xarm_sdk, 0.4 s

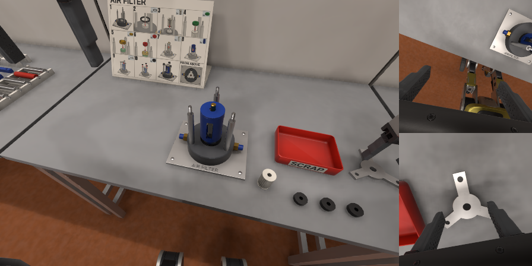R 384 -445 53, 0 0 -100, -15 -99 0, 70. L 331 229 314, 0 0 -100, 0 -100 0, 110. Base. Head 5 50. Camera 117 7 422, 64 6 -77, 9 -100 0
right.set_servo_cartesian([384.1, -444.5, 53.1, -180.0, 0.1, -8.5])
right.set_gripper_position(541)
left.set_servo_cartesian([331.5, 229.4, 313.9, 180.0, 0.0, 0.0])
left.set_gripper_position(850)
base.move(0.0, 0.0, 0.0)
head.move(4.9, 50.0)

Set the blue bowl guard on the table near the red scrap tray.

right.set_servo_cartesian([385.4, -434.7, 128.5, -180.0, 0.2, -8.5])
left.set_servo_cartesian([331.4, 229.5, 313.9, 179.9, 0.0, 0.0])
head.move(4.9, 49.9)
